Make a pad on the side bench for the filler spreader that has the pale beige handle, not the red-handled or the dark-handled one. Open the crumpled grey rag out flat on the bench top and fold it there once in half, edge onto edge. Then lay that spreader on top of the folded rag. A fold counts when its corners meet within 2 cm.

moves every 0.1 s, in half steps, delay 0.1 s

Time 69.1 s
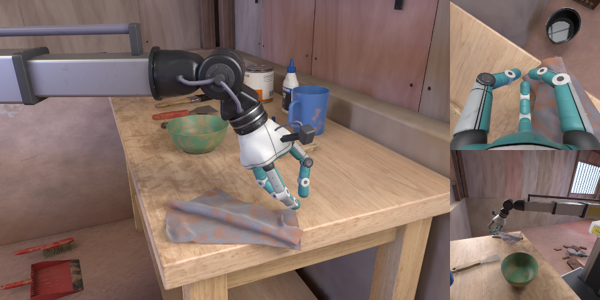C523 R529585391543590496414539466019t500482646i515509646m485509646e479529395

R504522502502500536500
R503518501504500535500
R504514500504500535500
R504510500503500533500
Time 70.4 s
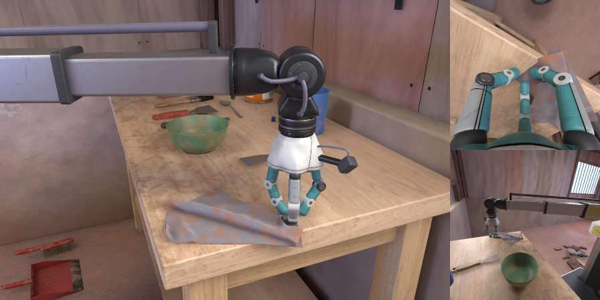C523 R529590392500600500407500463020t500481647i516509646m485508646e504529393

R503502498502460499500i501503502
R505502497502452499500m496504502
R507502496500450500500i503501502
R508502498499450498500i504500502
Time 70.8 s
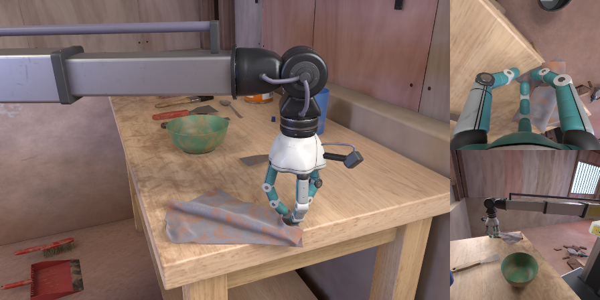C523 R529590391499600500423499436021t500481647i513512646m483509647e505529393

R508502498501448497500i505499502
R509502495502448499500i506499502
R509502495500448500500i506498502
R509502495499448498500i507499502m499504501
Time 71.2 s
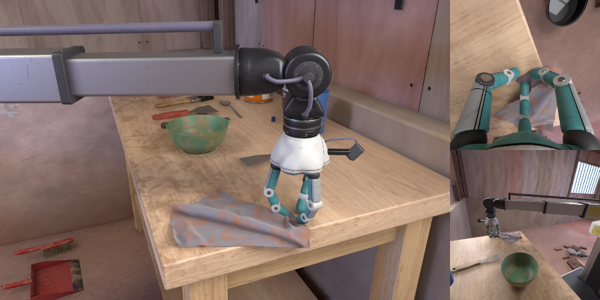C523 R531590391499600500452500412022t500481647i514510646m482509647e506529392

R508502498501448497500i507499502
R507502496501450497500i507499502m500504501
R505502497502450499500
R503502498502448499500i507500503m499503502
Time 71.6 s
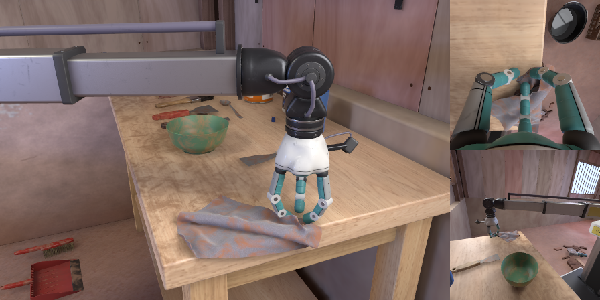C523 R531590390499600500486500401021t500481647i515509646m483510646e506529392

R503502498501448497500i507501503
R503502498499450498500
R503502498500460500500i508501503
R504502500502470499500
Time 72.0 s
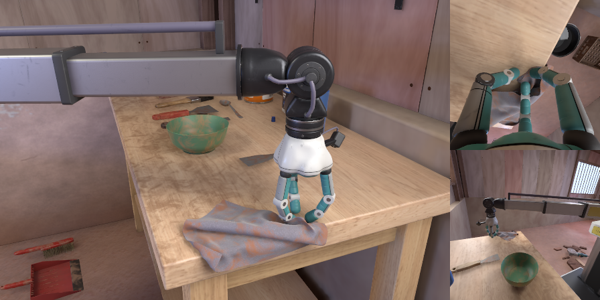C523 R531590390499600500520500402021t500481647i516509646m484510647e507529391

R504502500502484499500m498502502
hold
Rm497503502
Ri508502503m497503501
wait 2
Ri509502503
R500502500m497503502
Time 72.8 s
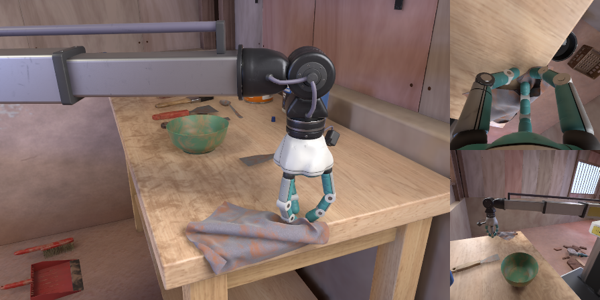C523 R531590390500600500527500404021t500481647i516509646m484510646e507529391

R488502495i509503503
R474502490
R456502483m496502502
R445502480m495501501
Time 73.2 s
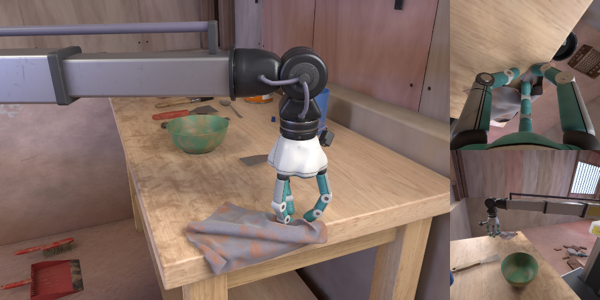C523 R527590388501600500527500404025t500481647i523508647m485511647e501529389

R442502478i500504502
R441502476i498505502m494501502
R441502476499500503500i497505502
R442502478i496506502
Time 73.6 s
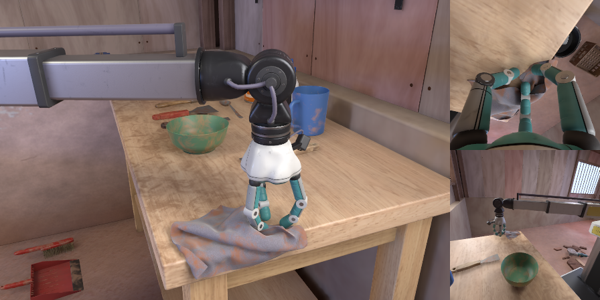C523 R515590384501600500527500404025t500481647i521508647m484510646e489529386

R453502483i496505502m495501502
R465502487i497505502m494501502
R482502492i497505502
hold
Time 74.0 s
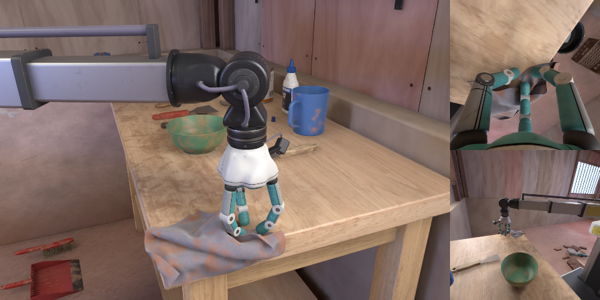C523 R508590381501600500527500404023t500481647i517510647m483509647e482529384

hold
Ri500504502
hold
R496502498501502502500m495502502
R490502499501514502500i501504502
R483502498500528500500i502504502
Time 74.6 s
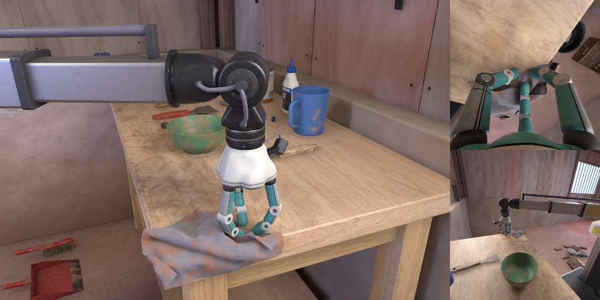C523 R507590381500600500526500403021t500481647i515510646m483509646e482529384

R475502500500542500500
R469502502501550502500
R464502502501552502500i502503502
R465502504501554502500
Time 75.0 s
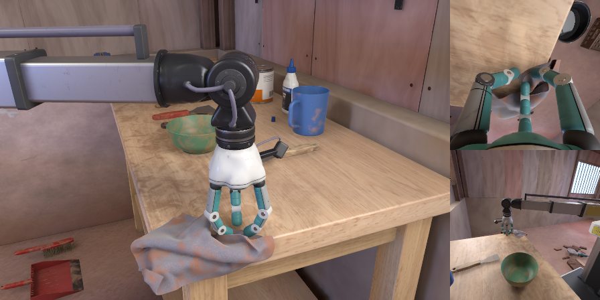C523 R502590381501600500496500400022t500481647i516510646m483510646e476529384

R464502505501554502500
R464502506501554502500
R463502507500554500500
R464502509500554500500
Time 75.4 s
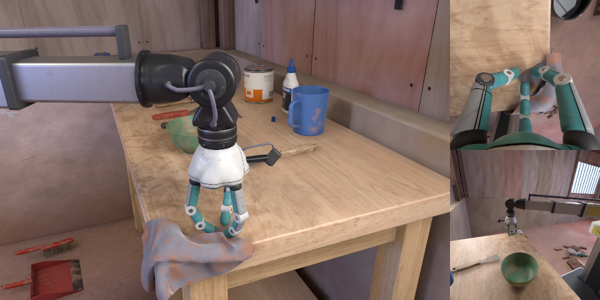C523 R495590382500600499458500409022t500481647i517509646m483510646e469529386

R464502509503554501500
R462502510503554501500i501505503
R458502510502554499500i501506503m495502503
R454502512500552500500
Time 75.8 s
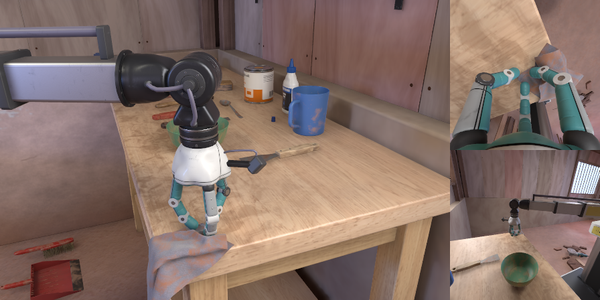C523 R488590384500600500427500431021t500481647i516508646m483509646e461529388

R446502514501550502500
R442502515503546501500i503508503
R450502512502536499500
R463502507500522500500i504509503m494504503
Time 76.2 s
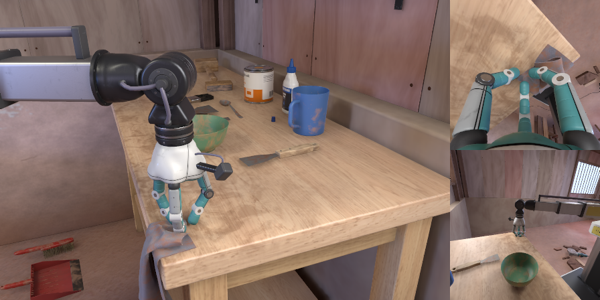C523 R477590387500600500409500460019t500481647i515508646m484508646e451529390

R481502504500510500500i505509503m494505503
hold
R498502501i506508503m493506503
Rm493507503
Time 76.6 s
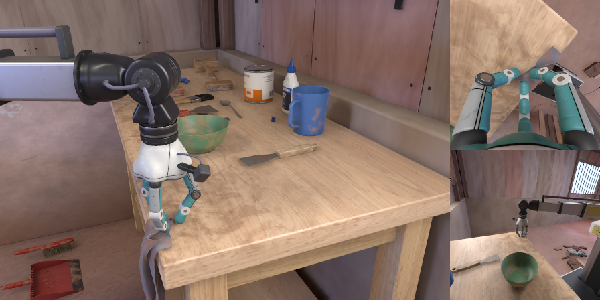C523 R474590388500600500406500466020t500481647i514509646m484507646e449529390

Ri506508503
Ri507508504
Ri507507504
Rm493506504
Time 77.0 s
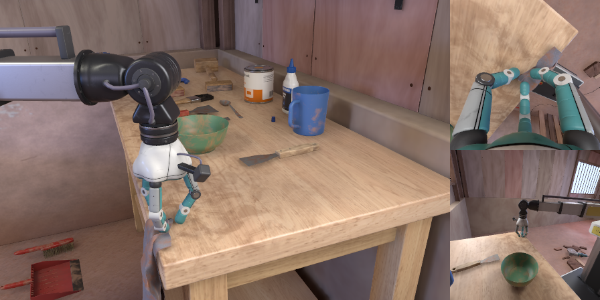C523 R474590388500600500406500466021t500481647i515510646m484509646e449529391

Ri507507504
Ri508507504
Rm493507503
hold
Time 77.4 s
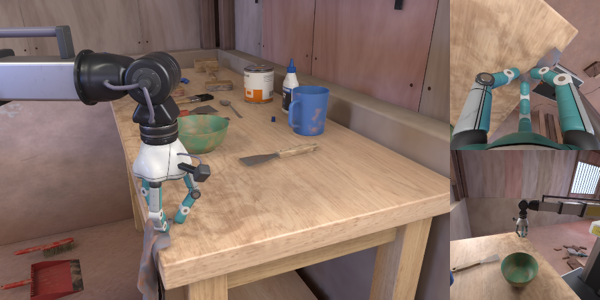C523 R474590388500600500406500466021t500481647i515510646m484509646e449529391

Rm492507503
Ri509507504
hold
Ri509506504m493506504
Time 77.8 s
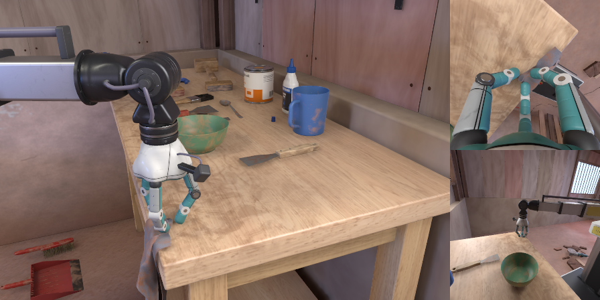C523 R474590388500600500406500466022t500481647i515510646m483510646e449529391

Rm493505504
hold
hold
R516502505i510507505
R535502513
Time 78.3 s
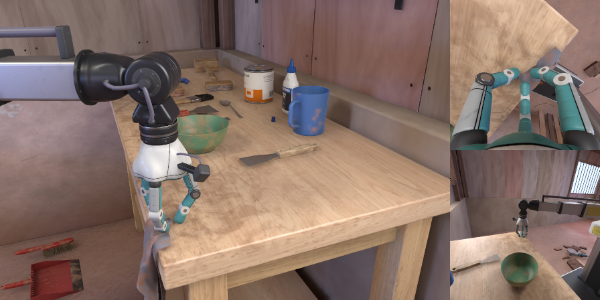C523 R474590388499600500406499466022t500481647i516510646m484510647e450529391

R555502520
R568504526i510499503m493499502
R575504527i509495502m494496502
R575504527i508492502m494494501
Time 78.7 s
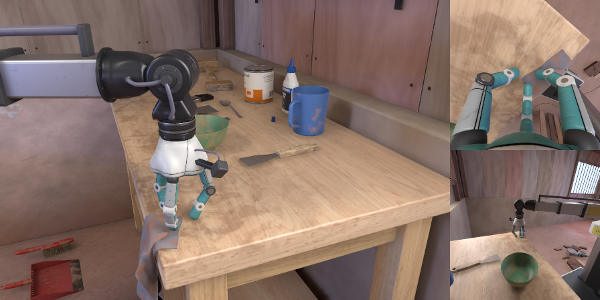C523 R483590392498600499406498466031t500481647i518520648m482517648e462529395

R576504528i507490502m495492501
R576504528i506489501m495491501
R575504527i506489501m496492501
R573504528i506491501
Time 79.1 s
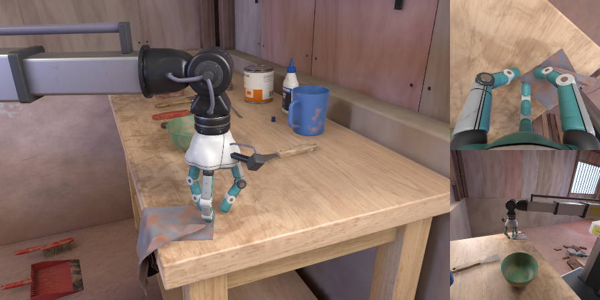C523 R497590397498600499406498466026t500481647i519512647m482511647e475529399

R571504529i505493501m497495501
R571502529i504495502
R572502526i503497502
R572502526i503499502m497499501
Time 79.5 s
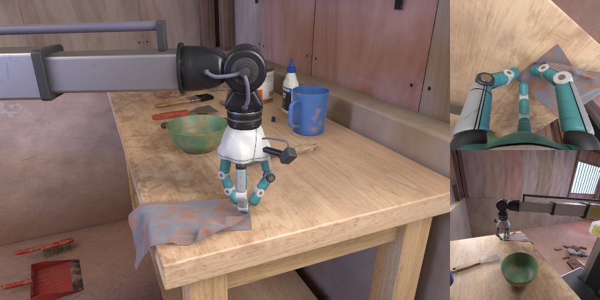C523 R511590402499600499406499466022t500481647i519505647m482507647e488529404

R570502527i503501502m497500501
R570502527i503502502m498501501
R570502527i503502502m498502501
R568502526i504502502m498502501
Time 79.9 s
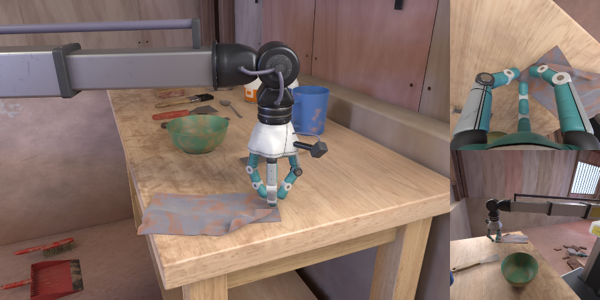C523 R524590408499600499406499466022t500481647i517507647m482507647e502529408

R556502521
R541502516m498501501
R524502510
Ri505500501
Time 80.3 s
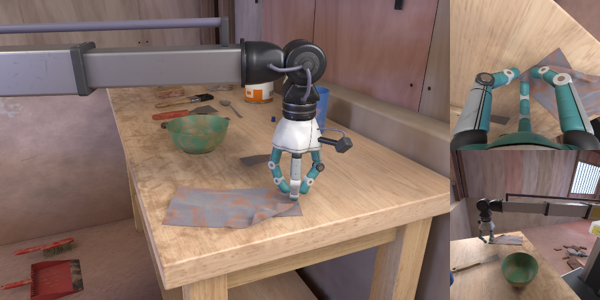C523 R534590411499600499406499466023t500481647i516510647m483510647e510529411

hold
Rm499500500
R505502502502500495500t500498500i506500502m497500501
R505502502501500486500t500495500i509502501m493502500
R503500501501500477500t500492500i513505501m489505500
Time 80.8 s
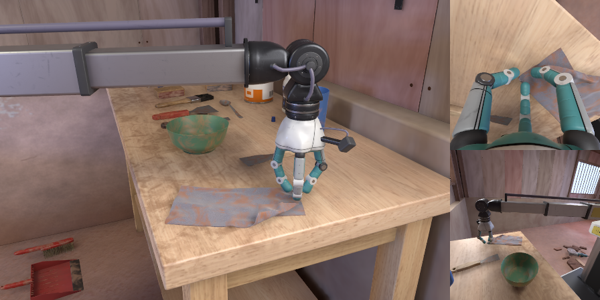C523 R534590412501600500406501466024t500480647i517510646m483510646e508529411

R500496500499500466500t500492500i516506501m486506501
R498488501498500460500t500494500i515507501m486506501
R495480503499500457500i512506501m487505502
R496474500499498457500i499501500m491504501
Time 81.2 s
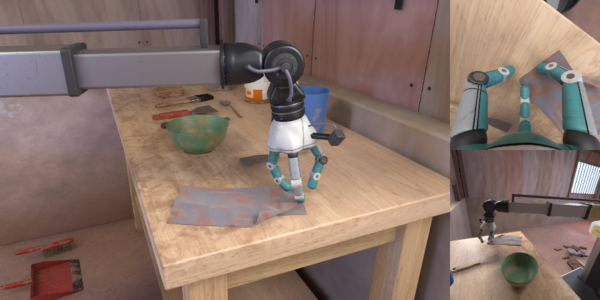C523 R535589412524597499409522466049t500471647i532516647m472515646e493529411

R493468499495492459500i493498500m500500501
R492466498488482463500m506498500
R479470496475458473500i495498500
R467476491461436480500m505498500
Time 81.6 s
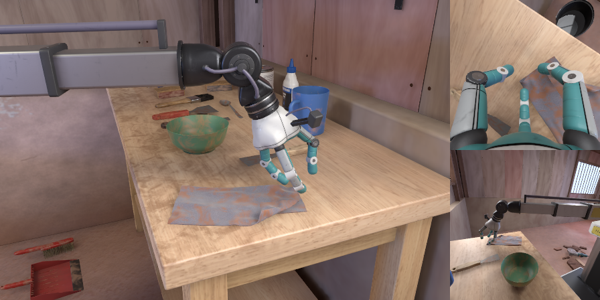C523 R534582412550587498422544455048t500470647i528515647m470516647e476529412

R451482486453426485500
R440486483449426487500
R430488482447428491500
R425490481444428495500
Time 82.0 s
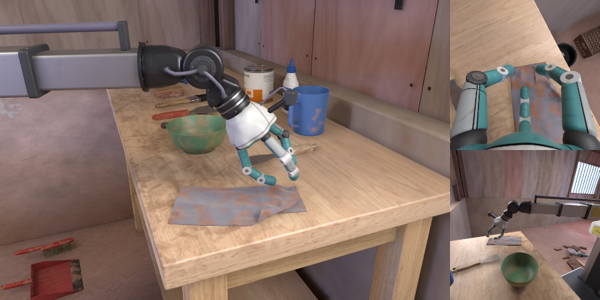C523 R523578408560580498462526411044t500470647i526515647m474515647e459529409

R424492479443428497500
R426494480444428499500
R431498484443428500500
R437498485444430502500
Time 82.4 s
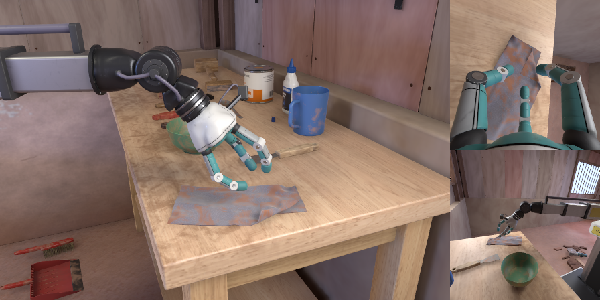C523 R508577404563578498514486402044t500470647i526515647m474515647e442529406

R440500488444430502500
R440500488442430503500
R440502491442430503500
R440502491443430505500
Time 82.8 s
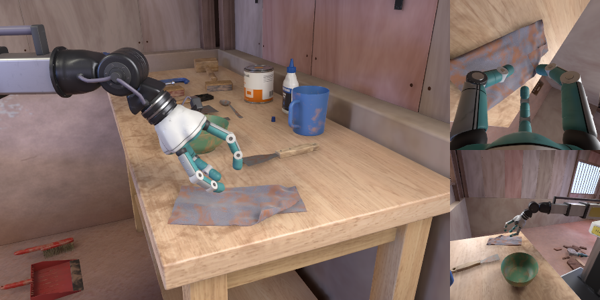C523 R495576402563577497558451435044t500470647i526515647m474515647e429529404

R440502491443428505500
R441502492443428505500
R439502493443430505500
R440504495444430506500
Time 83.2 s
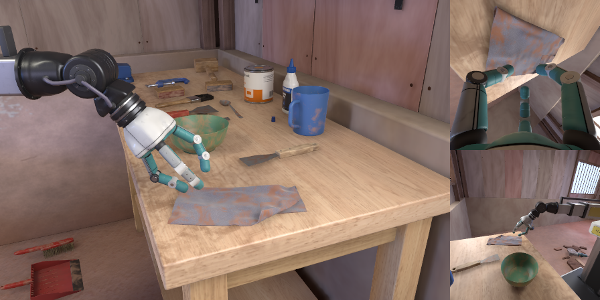C523 R482577400563578498578437496044t500470647i526515647m474515647e416529402

R438504496444428506500
R438504496444428506500
R438506496447428507500
R441506497449432508500
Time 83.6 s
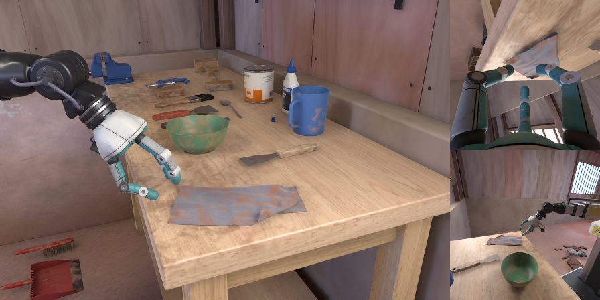C523 R468578399561579497565452558044t500470647i526515647m474515647e404529402

R446506498467456507500
R454506501485480506500
R474504499
R491502500
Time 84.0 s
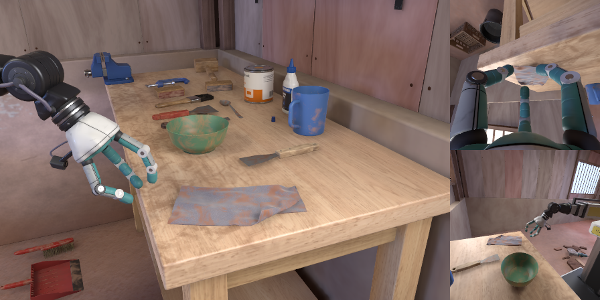C523 R458579399558582498547469582044t500470647i526515647m474515647e397529402

hold
hold
R525500491503508501500t500502500i497499500m502499500
R550500483506514499500t500501499i498499499m502499499
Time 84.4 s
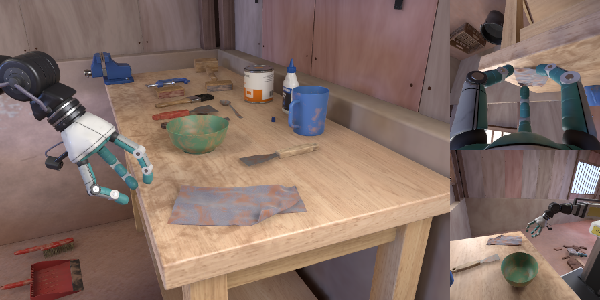C523 R458579398558582497548469582044t500470647i526515647m474515647e398529402

R572500478509520500500t500505499i493497498m507497498
R578500475509522500500t500501500i498499500m502499500
R568500478504516500500i499500500m501500500
R548500484502508499500t500503499i495497498m504497498
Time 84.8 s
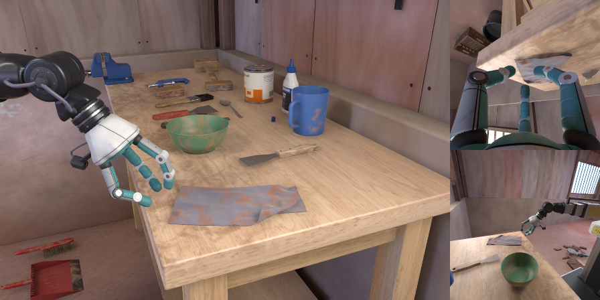C523 R473579393557582494559464572036t500473646i522513646m478513646e414529399

R523498492502502499500t500499500i500499500m500499500
Rt500503499i497498499m504498499
Rt500505499i494497498m506497498
hold
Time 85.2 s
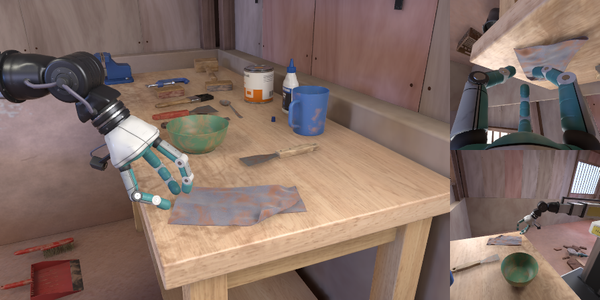C523 R477579392557582494560463571030t500475646i519511645m480511645e416529398

Rt500498501i504503502m496503502
R500498500i507504503
R500496500
Rm497501501
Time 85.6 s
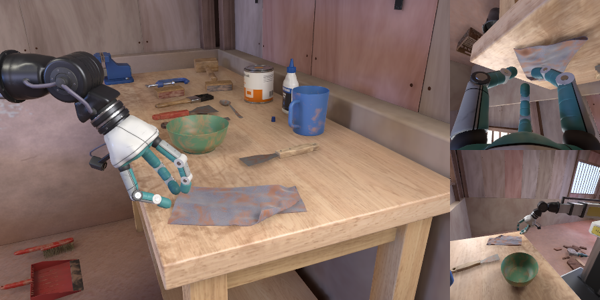C523 R477579392557582494560463571033t500475646i521512646m479512646e416528398

hold
hold
R502510499500500509500
R503522501500500521500
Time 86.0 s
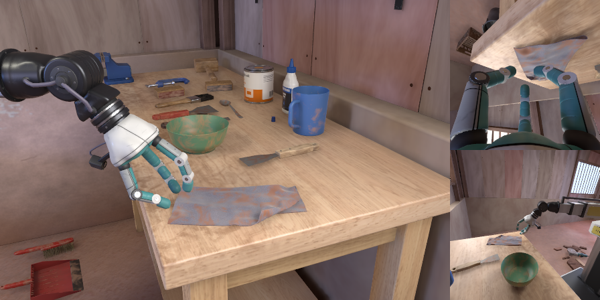C523 R477579392555583494561464571035t500474646i522513647m478513647e417528398

R504530500500502528500
R503530501500502532500
R503528501502500536500
R504526500502500536500
